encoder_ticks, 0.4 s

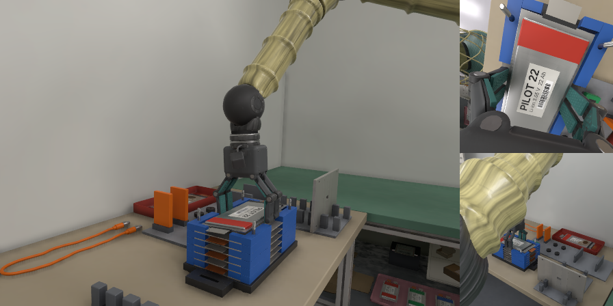R joints 113 10 35 96 -55 -43 -19, 729 -17 918, -8 2 -100, 96 -27 -8, 100. Torso joints 773. Base. Camera 596 612 1130, 27 -96 -13, -96 -27 3
3337,2166,2443,3137,1424,1562,1833,100,773,0,0,2048

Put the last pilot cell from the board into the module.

3351,2142,2418,3151,1394,1601,1872,92,773,0,0,2048
